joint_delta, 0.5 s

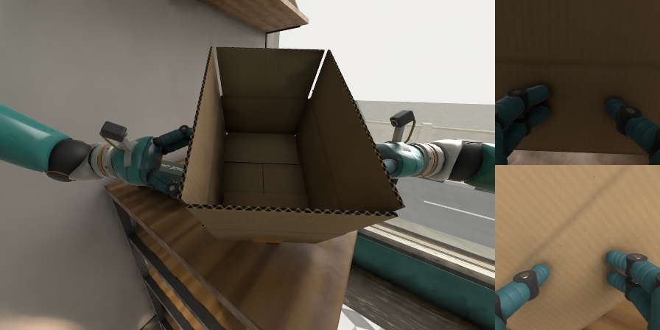R joints 47 39 -32 66 142 -78 0, 495 -85 152, -13 99 0, 99 13 -7, 56, tips 0 -37 146, 12 36 147, -12 37 147. L joints 80 67 -110 92 41 57 85, 464 122 152, 15 -99 0, -80 -12 -59, 56, tips 0 37 145, 12 -36 146, -12 -36 146. Torso joints 478. Base. Head 8 24. Camera 200 13 266, 91 13 -41, 14 -99 0

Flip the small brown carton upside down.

R496474485458491483666498t500501500i500502501m500495500 L490452468462529522666498t500498500i500502501m500497500 B500500500
